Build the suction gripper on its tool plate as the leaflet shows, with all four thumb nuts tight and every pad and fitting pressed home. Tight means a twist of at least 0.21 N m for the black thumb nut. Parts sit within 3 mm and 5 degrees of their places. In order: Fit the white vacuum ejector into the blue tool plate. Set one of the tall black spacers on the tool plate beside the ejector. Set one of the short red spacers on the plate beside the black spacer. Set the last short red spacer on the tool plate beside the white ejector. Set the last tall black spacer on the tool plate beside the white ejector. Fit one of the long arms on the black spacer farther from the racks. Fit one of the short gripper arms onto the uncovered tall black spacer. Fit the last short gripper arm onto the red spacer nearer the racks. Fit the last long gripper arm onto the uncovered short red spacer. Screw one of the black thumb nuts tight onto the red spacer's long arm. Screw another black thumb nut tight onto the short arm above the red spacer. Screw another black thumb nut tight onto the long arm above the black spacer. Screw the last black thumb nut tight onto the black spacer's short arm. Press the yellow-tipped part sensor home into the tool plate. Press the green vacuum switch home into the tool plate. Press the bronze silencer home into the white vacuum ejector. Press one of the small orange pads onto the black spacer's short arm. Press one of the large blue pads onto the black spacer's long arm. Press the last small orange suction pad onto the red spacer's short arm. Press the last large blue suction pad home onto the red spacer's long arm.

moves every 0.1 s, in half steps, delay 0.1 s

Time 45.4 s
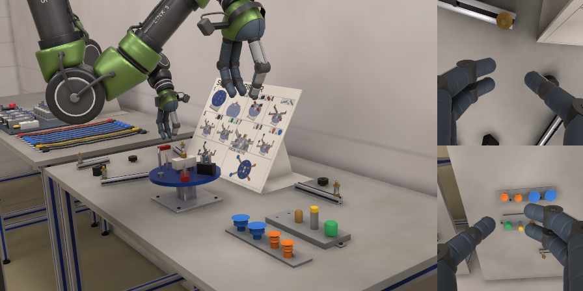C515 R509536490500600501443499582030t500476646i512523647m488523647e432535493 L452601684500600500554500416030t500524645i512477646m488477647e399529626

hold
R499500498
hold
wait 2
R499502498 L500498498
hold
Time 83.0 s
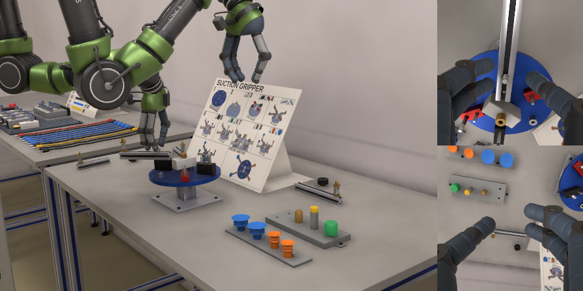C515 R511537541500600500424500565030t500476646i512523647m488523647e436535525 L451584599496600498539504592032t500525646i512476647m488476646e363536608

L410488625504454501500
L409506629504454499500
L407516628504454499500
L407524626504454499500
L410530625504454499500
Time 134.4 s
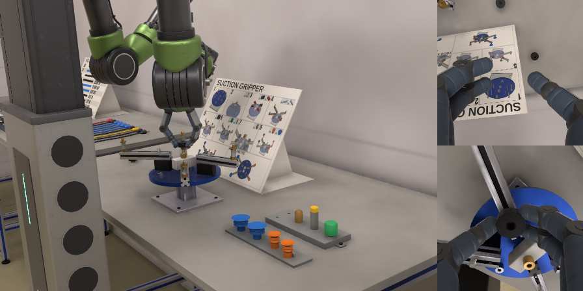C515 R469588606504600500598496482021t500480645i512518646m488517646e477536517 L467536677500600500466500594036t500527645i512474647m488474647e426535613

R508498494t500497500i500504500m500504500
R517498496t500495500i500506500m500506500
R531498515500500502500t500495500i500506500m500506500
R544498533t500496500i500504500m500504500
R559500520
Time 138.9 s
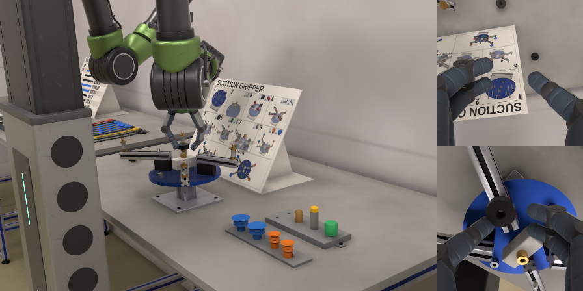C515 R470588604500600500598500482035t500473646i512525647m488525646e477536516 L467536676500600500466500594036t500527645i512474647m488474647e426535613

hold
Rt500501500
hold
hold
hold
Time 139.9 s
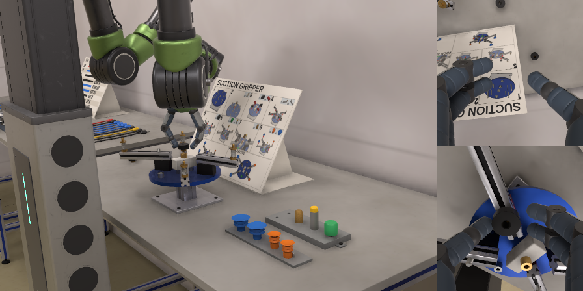C515 R470588606500600500598500481035t500473646i512525647m488525646e478536517 L467536677500600500466500594036t500527645i512474647m488474647e426535613

hold
hold
R521500517
R544500533
R565500519
R570500490
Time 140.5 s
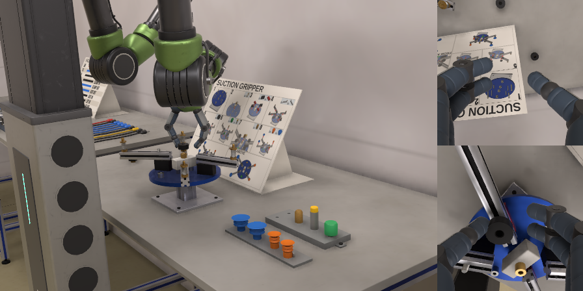C515 R474588609499600500598501482039t500469646i512525647m488525646e478536520 L467536677500600500466500594036t500527645i512474647m488474647e426535613

R549500450t500507498
R513500427t500507498
R468500433
R439498461t500500501
R435498507t500498501
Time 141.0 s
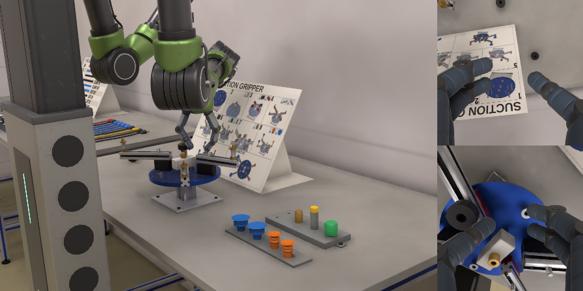C515 R479589600499600500598501481032t500476644i512525647m488525646e478536513 L467536676500600500466500594036t500527645i512474647m488474647e426535612

R450500546t500497501
R491500568
R531500569
R562500535
R574500490t500505499
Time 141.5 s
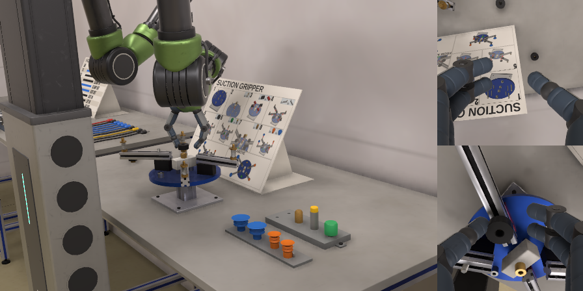C515 R474589609500600500598500482039t500469646i512525647m488525646e478536520 L467536677500600500466500594036t500527645i512474647m488474647e426535613

R551500448t500506499
R514500423t500506499
R468498433
R437498461t500499500
R434498509
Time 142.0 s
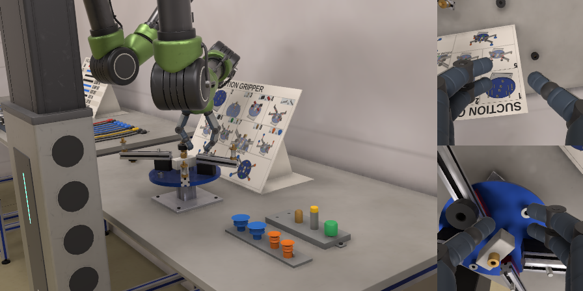C515 R479589600499600500598501481033t500476645i512525647m488525646e478536513 L467536676500600500466500594036t500527645i512474647m488474647e426535612

R446500545500496500500t500497500m500501500
R466500548500470500500
R480500532502446500500
R489500512502450500500
R496502501500466502500t500503500i500496500m500496500
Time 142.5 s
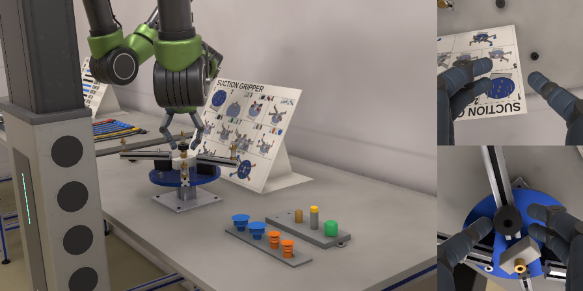C515 R469589606500600500600500501036t500473645i512525647m488526646e478536519 L467536677500600500466500594036t500527645i512474647m488474647e426535613

R497500495500460500500t500504500i500495500m500495500
R499500496500444500500t500504500i500495500
R499500496500452500500t500504500i500495500m500495500
R498500500500472502500t500504500i500495500m500495500
Rt500504500i500495500
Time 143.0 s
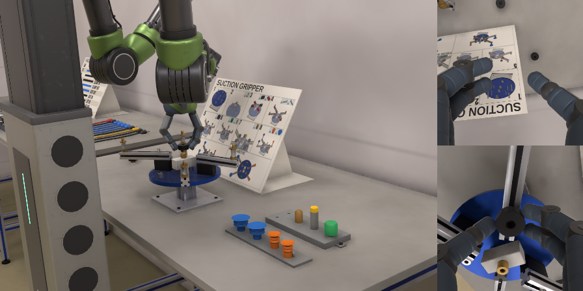C515 R469589606500600500595500532026t500477645i512520647m488520646e478535525 L467536677500600500466500594036t500527645i512474647m488474647e426535612

Rt500504500i500500499m500495500
Rt500499500i500498499m500499500
Rt500509497i500491497m500493498
Rt500518492i500483494m500486494
hold
R500498498t500518493m500486495
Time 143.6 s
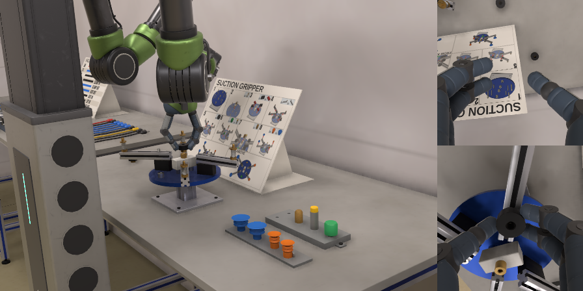C515 R469590606499600500594501535020t500480645i512518646m488517646e478535526 L467536677500600500466500594036t500527645i512474647m488474647e426535613

Ri500484494
Rt500518493i500483494m500486495
Rt500519492
Rm500485494
Rt500520492i500483494
R500498498500506500500t500520491i500482493
R500498498500538498500t500521491m500484494
R500498498500574498500t500523489i500480492m500482492
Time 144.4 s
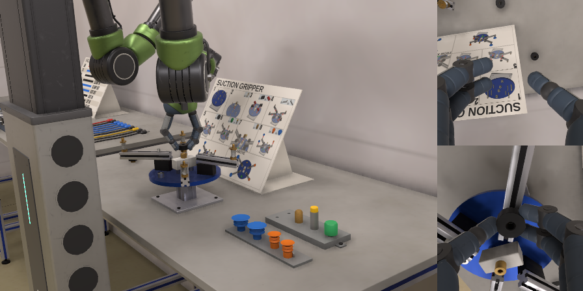C515 R469590606499600500594501534019t500481644i512517646m488516646e478535526 L467536677500600500466500594036t500527645i512474647m488474647e426535613

R500498498500602500500t500524489
R501498496500612500500i500480492
R501498496502616500500
R501498496502616500500
R501498496502616500500
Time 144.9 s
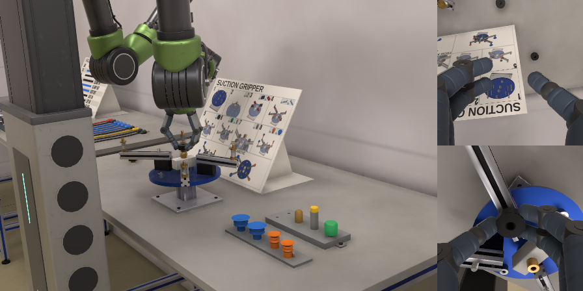C515 R469590606500600499595499468019t500481644i512517646m488516646e477536515 L467536677500600500466500594036t500527645i512474647m488474647e426535613

R501496496502616500500
R501496496502616500500
R499496496502608500500
R499496496504576501500
R499496496504540501500
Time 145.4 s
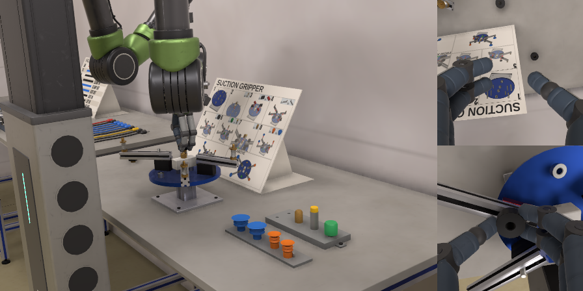C515 R469590606500600499538499408019t500481644i512517646m488516646e477536504 L467536677500600500466500594036t500527645i512474647m488474647e426535613

hold
hold
hold
hold
Rt500513496i500490497m500491497
R499494496500502500500t500499500i500499500m500499500
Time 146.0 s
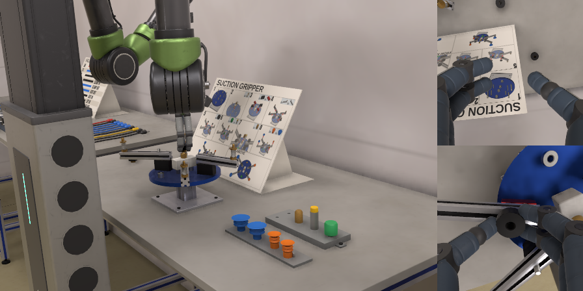C515 R469590606499600500522500402019t500481644i512517646m488516646e477536502 L467536677500600500466500594036t500527645i512474647m488474647e426535613

Rt500499500i500501500m500501500
R499498496500494500500t500498500i500503500m500503500
R499500498500462500500t500498499i500504499m500504499
R500500498500426500500t500495500i500507500m500508500
R500500498500400500500t500494500i500506500
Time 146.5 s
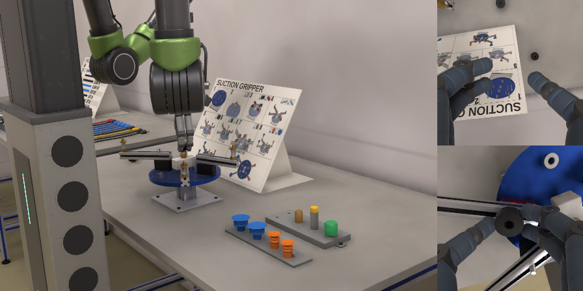C515 R469589606500600500533500405026t500476645i512521646m488519646e477536503 L467536677500600500466500594036t500527645i512474647m488474647e426535613

R500498500502388500500
R498498500502386500500t500499500
R500498502502384500500m500502500
R498498500500386500500
R500498500500386500500t500503501i500496500m500497501
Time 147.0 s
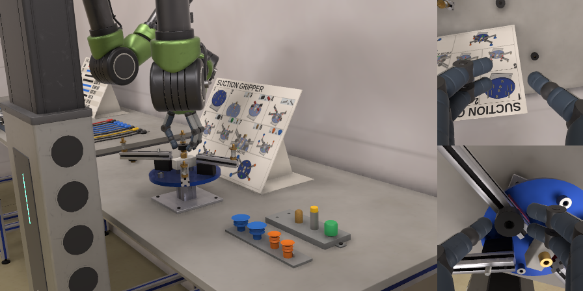C515 R469590606500600500592500460036t500472645i512526647m488525646e477536511 L467536677500600500466500594036t500527645i512474647m488474647e426535613

R498498500500386500500t500504501i500495500
R499498498500392502500t500504500i500495500m500496500
R499498498498424501500t500505500i500495500m500494500
R499498498498460501500t500506500i500495500m500494500
Ri500495500
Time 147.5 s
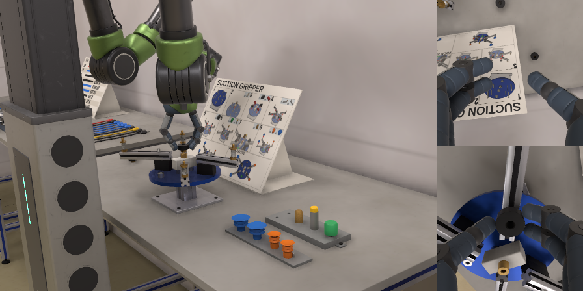C515 R469589606499600500595500532026t500477645i512520647m488520647e478535524 L467536677500600500466500594036t500527645i512474647m488474647e426535613

Rt500501500i500495500m500494500
Rt500505498i500496498m500495498
Rt500516493i500488495m500488495
R499500498500520498500t500525488i500482492m500481492
R500500498500556498500t500526487i500480491m500480491
R500498498500590500500t500525488i500481492
